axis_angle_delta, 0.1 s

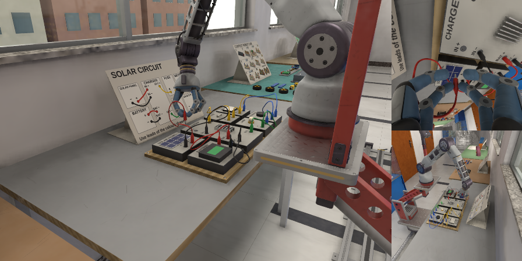R 700 -55 115, -23 39 -89, -95 -30 12, 22, tips 18 -20 130, 18 18 128, -18 10 147, -18 -14 146. Base. Camera 131 768 451, 50 -78 -37, -84 -54 -1

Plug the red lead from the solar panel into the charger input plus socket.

position: -0.5 -2.9 -1.2; rotation: 0.20 -0.44 0.88 6.8; gripper: 2.2; thumb: 0.0 -0.1 0.0; index: 0.0 -0.1 0.0; middle: 0.0 -0.6 -0.1; ring: 0.0 0.5 -0.2
base: 0.0 0.0 0.0
